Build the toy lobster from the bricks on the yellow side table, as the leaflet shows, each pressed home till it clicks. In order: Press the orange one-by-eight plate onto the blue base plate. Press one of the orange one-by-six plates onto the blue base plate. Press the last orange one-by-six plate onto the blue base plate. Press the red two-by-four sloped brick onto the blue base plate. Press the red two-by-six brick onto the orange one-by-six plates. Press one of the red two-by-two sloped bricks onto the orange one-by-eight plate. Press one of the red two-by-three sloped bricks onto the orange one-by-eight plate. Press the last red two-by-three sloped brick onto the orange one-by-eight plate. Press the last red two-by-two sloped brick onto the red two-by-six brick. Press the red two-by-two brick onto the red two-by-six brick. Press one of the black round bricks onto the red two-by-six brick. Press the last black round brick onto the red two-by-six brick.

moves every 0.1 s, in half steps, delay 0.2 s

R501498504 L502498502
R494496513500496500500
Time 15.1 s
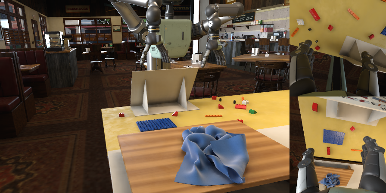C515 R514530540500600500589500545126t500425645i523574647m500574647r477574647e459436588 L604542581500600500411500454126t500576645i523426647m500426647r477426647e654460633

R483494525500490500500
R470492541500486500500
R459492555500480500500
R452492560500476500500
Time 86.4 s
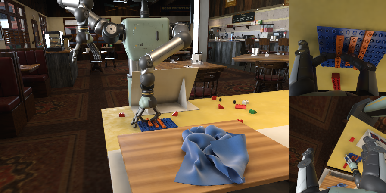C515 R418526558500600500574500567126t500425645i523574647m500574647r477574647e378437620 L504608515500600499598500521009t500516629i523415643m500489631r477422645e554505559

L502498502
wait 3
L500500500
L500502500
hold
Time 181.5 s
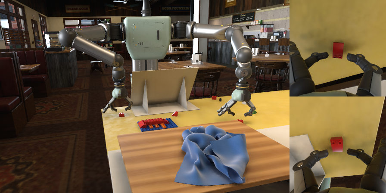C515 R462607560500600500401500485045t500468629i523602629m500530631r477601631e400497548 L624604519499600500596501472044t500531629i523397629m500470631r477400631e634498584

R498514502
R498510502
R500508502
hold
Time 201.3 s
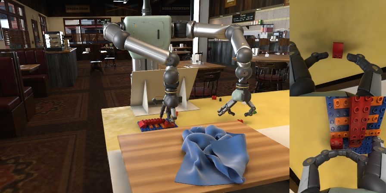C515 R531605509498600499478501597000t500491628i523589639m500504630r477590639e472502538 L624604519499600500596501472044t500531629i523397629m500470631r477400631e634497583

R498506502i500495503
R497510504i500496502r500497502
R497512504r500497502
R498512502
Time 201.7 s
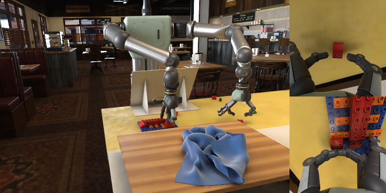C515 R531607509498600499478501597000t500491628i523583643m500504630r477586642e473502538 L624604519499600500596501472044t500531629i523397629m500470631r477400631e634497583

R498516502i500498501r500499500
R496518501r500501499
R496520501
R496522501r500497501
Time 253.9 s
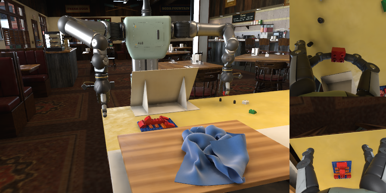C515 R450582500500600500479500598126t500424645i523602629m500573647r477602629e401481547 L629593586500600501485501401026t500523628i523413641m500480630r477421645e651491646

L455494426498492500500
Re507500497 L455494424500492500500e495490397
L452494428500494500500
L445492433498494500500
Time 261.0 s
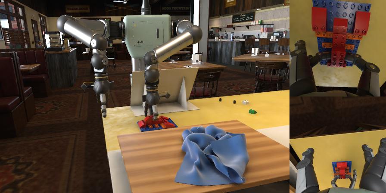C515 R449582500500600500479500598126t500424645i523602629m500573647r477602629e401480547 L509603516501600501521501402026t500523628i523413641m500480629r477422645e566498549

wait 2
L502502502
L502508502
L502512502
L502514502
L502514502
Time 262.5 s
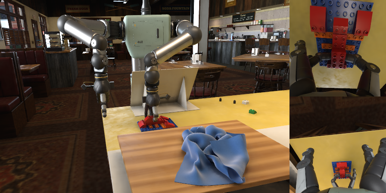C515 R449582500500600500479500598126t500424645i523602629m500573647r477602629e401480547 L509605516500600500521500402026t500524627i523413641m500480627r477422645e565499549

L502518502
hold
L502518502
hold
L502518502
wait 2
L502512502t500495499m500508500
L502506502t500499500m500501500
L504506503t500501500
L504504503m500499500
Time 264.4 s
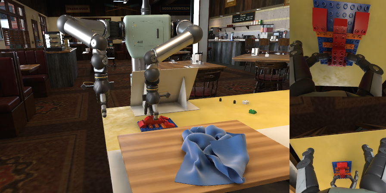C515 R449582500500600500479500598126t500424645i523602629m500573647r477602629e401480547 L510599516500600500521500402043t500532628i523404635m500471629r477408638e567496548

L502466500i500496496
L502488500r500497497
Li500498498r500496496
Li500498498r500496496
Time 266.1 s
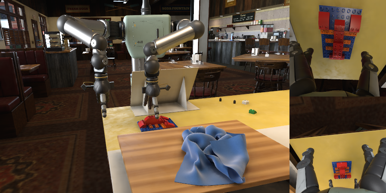C515 R449582500500600500479500598126t500424645i523602629m500573647r477602629e401480547 L510592516501600501521501402126t500574645i523401633m500427647r477400632e570491548

L591488525t500490499m500511499
L599488527500498502500t500491499m500510499
L599490527t500493499m500510499e591484525
L597490524500500500500t500494500m500510500
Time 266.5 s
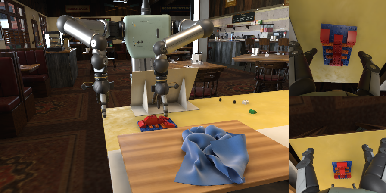C515 R449582500500600500479500598126t500424645i523602629m500573647r477602629e401480547 L527591520500600500521500402106t500563645i523402633m500440647r477398629e589490552

L597490524t500494500m500511500
L599492527t500493500m500512500
L598496532t500492500m500512500
L596496542t500491500m500512500
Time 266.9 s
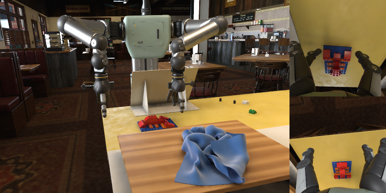C515 R449582500500600500479500598126t500424645i523602629m500573647r477602629e401480547 L548589525500600500521500402087t500557645i523402633m500452646r477398629e608486560

L592496550t500491500m500512500
L592500554500500500500t500491500m500512500e573492565
L592504554t500491500m500512500
L590502551t500491500m500505500
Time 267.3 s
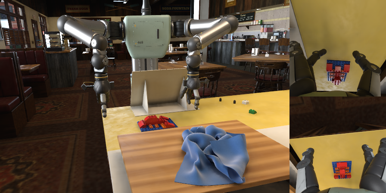C515 R449582500500600500479500598126t500424645i523602629m500573647r477602629e401480547 L569588534500600500521500402065t500548645i523402633m500465646r477398629e626485573

L590500549t500491500m500505500
L589500547t500490500
L589500547t500489500
L589500549t500495500m500501500e542498583
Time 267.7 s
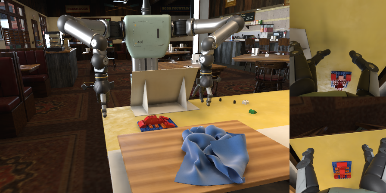C515 R449582500500600500479500598126t500424645i523602629m500573647r477602629e401480547 L588589544499600500521500402047t500539645i523402633m500474646r477398629e640485591

L590500549t500496499i500497497m500508498r500502501
L584502552i500496496m500501500r500500499
L581504558t500495500r500499499
L571504566t500496499m500503499r500499499
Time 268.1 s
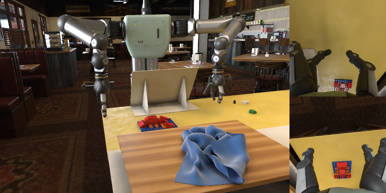C515 R449582500500600500479500598126t500424645i523602629m500573647r477602629e401480547 L608589555499600500521500402036t500531645i523402633m500478646r477399630e648486611

L567504576t500490498i500498498m500513496r500502502
L564506581t500499500i500495495m500498500r500500501
L562508581t500499501
L563506579i500494495m500491503
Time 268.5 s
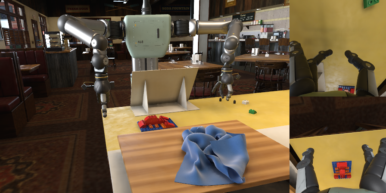C515 R450582500500600500479500598126t500424645i523602629m500573647r477602629e401480547 L624590569499600500521500402024t500526644i523403634m500484644r477399630e652489634

L563506577e489516594
L561506575i500497498
L560508572i500498498
L549516564
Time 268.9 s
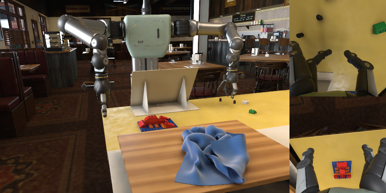C515 R450582500500600500479500598126t500424645i523602629m500573647r477602629e401480547 L638592587499600500521500402033t500526645i523399631m500476647r477398629e649492655

L539526554
L528528538i500499499
L519524528
L509512516
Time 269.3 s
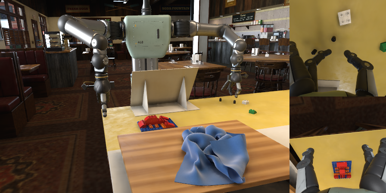C515 R450582500500600500479500598126t500424645i523602629m500573647r477602629e401480547 L649597599499600500521500402033t500526645i523398630m500476647r477398629e646492665

hold
hold
hold
hold
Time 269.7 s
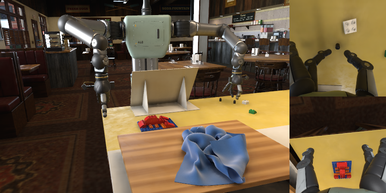C515 R450582500500600500479500598126t500424645i523602629m500573647r477602629e401480547 L651599602499600500521500402033t500526645i523398629m500476647r477398629e646492666

hold
L496498499
L494498499
hold
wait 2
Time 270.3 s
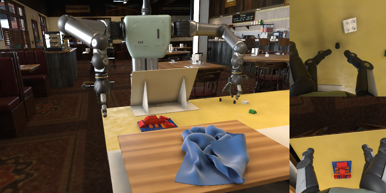C515 R450582500500600500479500598126t500424645i523602629m500573647r477602629e401480547 L650599601500600500521500402033t500526645i523398629m500476647r477398629e646492666

L499502504
L501508504
L501512506
L501516504
L501518504
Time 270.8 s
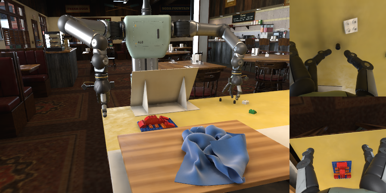C515 R450582500500600500479500598126t500424645i523602629m500573647r477602629e401480547 L651601602499600500521500402033t500526645i523398629m500476647r477398629e646492665

L499518504
L499516504
L498514502
L498510502
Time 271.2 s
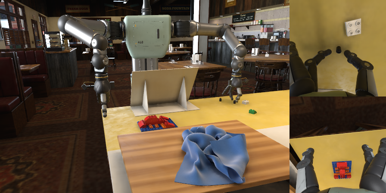C515 R450582500500600500479500598126t500424645i523602629m500573647r477602629e401480547 L651606603499600500521500402033t500526645i523398629m500476647r477398629e647492663

L500504502
L500502502
L498500502
hold
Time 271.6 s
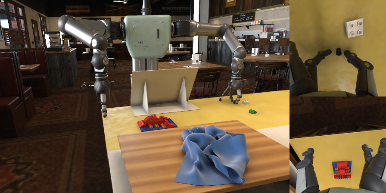C515 R450582500500600500479500598126t500424645i523602629m500573647r477602629e401480547 L651608603499600500521500402033t500526645i523398629m500476647r477398629e647492662

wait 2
L498498500
L498498498
hold
L498496500
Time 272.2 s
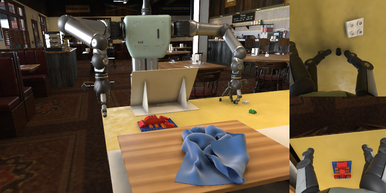C515 R450582500500600500479500598126t500424645i523602629m500573647r477602629e401480547 L651608602499600500521500402033t500526645i523398629m500476647r477398629e647492662

L498496500
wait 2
Lt500496500m500504500
Lt500495500m500505500
Lt500495500m500505500
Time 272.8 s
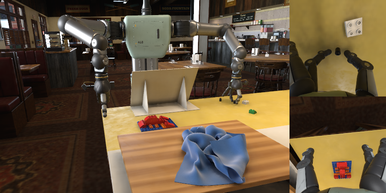C515 R450582500500600500479500598126t500424645i523602629m500573647r477602629e401480547 L651607602499600500521500402032t500526645i523398629m500476647r477398629e647491662

Lt500495500m500505500
Lt500495500m500505500
Lt500495500m500505500
Lt500495500m500506500
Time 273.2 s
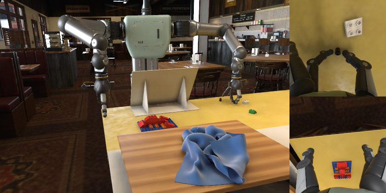C515 R450582500500600500479500598126t500424645i523602629m500573647r477602629e401480547 L651607602499600500521500402020t500520645i523398629m500482647r477398629e647491662

Lt500495500m500506500
Lt500495500m500506500
Lt500498499m500504498
Lt500495498i500504503m500509496r500504503
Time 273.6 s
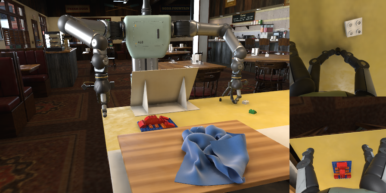C515 R450582500500600500479500598126t500424645i523602629m500573647r477602629e401480547 L651607602499600500521500402012t500516646i523398629m500486648r477398629e647491662

Lt500493496i500506505m500512494r500506505
Li500506505r500506505
Lt500492497i500506505m500512495r500506505
Li500506505r500506505
Li500507505r500507505
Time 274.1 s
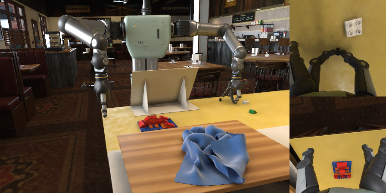C515 R450582500500600500479500598126t500424645i523602629m500573647r477602629e401480547 L651607602499600500521500402010t500516645i523403634m500487646r477403634e647491662

Li500507504r500507504
L498488500i500507504r500506504
L500470498i500507504r500506504
L493454484i500507504r500507504
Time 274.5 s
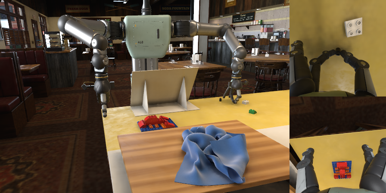C515 R450582500500600500479500598126t500424645i523602629m500573647r477602629e401480547 L651607602499600500521500402010t500516645i523411640m500487646r477411640e647491662

L476446463i500507504r500504502
L461452448
L450464442i500504502r500502501
L444478439
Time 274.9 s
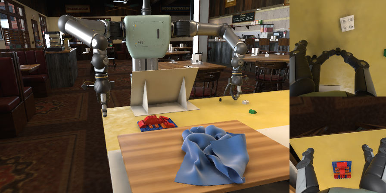C515 R450582500500600500479500598126t500424645i523602629m500573647r477602629e401480547 L648598596500600500521500402010t500516645i523419644m500487646r477417643e648491660

L440484438
L438486440
L436486439
L438486442
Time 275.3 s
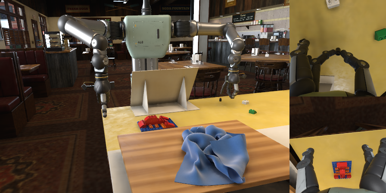C515 R450582500500600500479500598126t500424645i523602629m500573647r477602629e401480547 L636593583500600500521500402010t500516645i523421645m500487646r477419644e651490645

L438486442e502488413
L438488442
L438488438
L435492443
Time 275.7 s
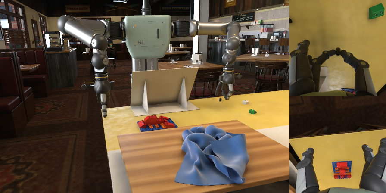C515 R450582500500600500479500598126t500424645i523602629m500573647r477602629e401479547 L622590569500600500521500402010t500516645i523421645m500487646r477419644e651488626

L431492446
L426496452
L425498457
L425498457e466482410
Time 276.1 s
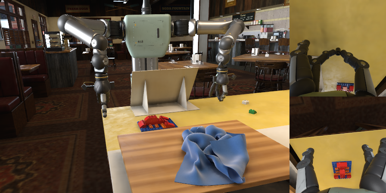C515 R450582500500600500479500598126t500424645i523602629m500573647r477602629e401480547 L608589557500600500521500402010t500516645i523421645m500487646r477419644e647488608

L424496459
L425494457
L424498459
L422498459
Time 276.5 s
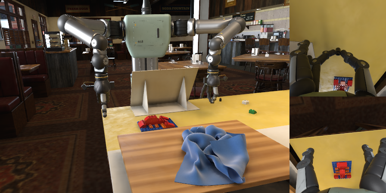C515 R449582500500600500479500598126t500424645i523602629m500573647r477602629e401480547 L591589547500600500521500402010t500516645i523421645m500487646r477419644e639486590

L424500461e446500429
L422498461
L420496459
L420496459
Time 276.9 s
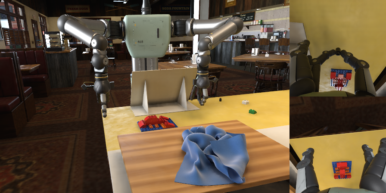C515 R449582500500600500479500598126t500424645i523602629m500573647r477602629e401480547 L575589538500600500521500402010t500515645i523421645m500487646r477419644e627487574

L422498459
L422498461
L423500465
L422500471e426500458
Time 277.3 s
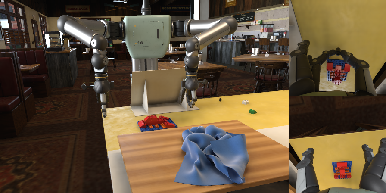C515 R449582500500600500479500598126t500424645i523602629m500573647r477602629e401480547 L557589528500600500521500402010t500515645i523421645m500487646r477419644e612488562

L415502476
L414504480
L412506480
L420506479e416496472
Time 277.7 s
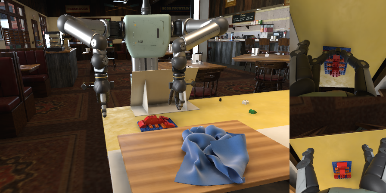C515 R449582500500600500479500598126t500424645i523602629m500573647r477602629e401480547 L539589522500600500521501402010t500515645i523421645m500487646r477419644e595489554

L434510482
L454514487e445506488
L472520495
L486518499
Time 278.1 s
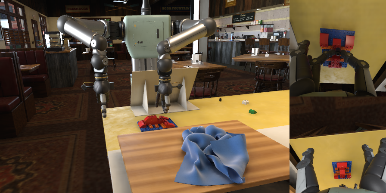C515 R449582500500600500479500598126t500424645i523602629m500573647r477602629e401480547 L522592517500600500521500402010t500515645i523421645m500487646r477419644e580489549

hold
hold
hold
hold
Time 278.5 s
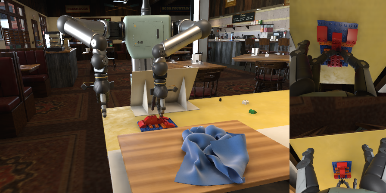C515 R449582500500600500479500598126t500424645i523602629m500573647r477602629e401480547 L519595517500600500521500402010t500515645i523421645m500487646r477419644e578491549

hold
hold
L506500503
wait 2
L502498502
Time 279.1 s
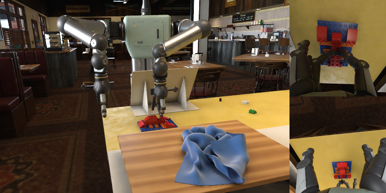C515 R449582500500600500479500598126t500424645i523602629m500573647r477602629e401480547 L520595517500600500521500402010t500515645i523421645m500487646r477419644e578491549

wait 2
L502502502
L502504500
L502508500
L502510500
